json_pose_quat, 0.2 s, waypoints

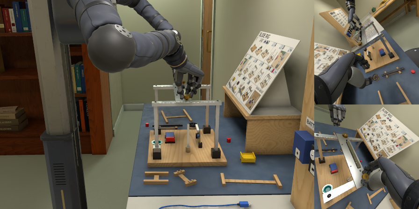R 360 -118 1078, -2 12 -99, 78 63 6, 16, tips 16 31 124, 24 60 126, 6 63 125, -10 43 56, -22 42 51. L 358 261 1042, 2 -14 -99, -14 98 -14, 33, tips 15 -23 124, 23 -70 125, 6 -71 125, -10 -40 66, -22 -39 59. Base. Camera 251 -1112 1362, 1 95 -30, 100 -2 -2
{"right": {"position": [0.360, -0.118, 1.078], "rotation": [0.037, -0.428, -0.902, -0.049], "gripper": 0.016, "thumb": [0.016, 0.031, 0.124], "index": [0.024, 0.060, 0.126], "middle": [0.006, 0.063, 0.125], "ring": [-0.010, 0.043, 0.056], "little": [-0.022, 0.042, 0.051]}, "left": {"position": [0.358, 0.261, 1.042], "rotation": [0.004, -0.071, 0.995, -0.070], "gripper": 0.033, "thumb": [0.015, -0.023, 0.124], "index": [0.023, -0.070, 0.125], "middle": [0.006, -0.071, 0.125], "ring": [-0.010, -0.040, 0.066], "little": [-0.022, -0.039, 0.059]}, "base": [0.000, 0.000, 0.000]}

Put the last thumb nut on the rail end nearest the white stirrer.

{"right": {"position": [0.361, -0.119, 1.077], "rotation": [0.033, -0.501, -0.863, -0.052], "gripper": 0.001, "thumb": [0.018, 0.043, 0.121], "index": [0.023, 0.054, 0.124], "middle": [0.006, 0.055, 0.123]}, "left": {"little": [-0.021, -0.039, 0.059]}}
